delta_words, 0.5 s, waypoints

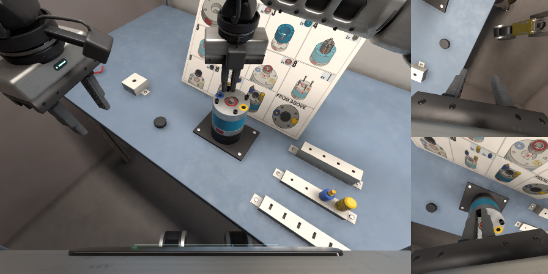R 54 295 332, 0 100 0, 100 0 -1, 9. L -199 247 204, 0 100 0, -36 0 -93, 50. Base. Head 0 57. Camera 441, 0 84 54, 100 0 0

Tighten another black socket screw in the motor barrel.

R right 0 cw 26 close 3 L right 0 B500500500 E500500
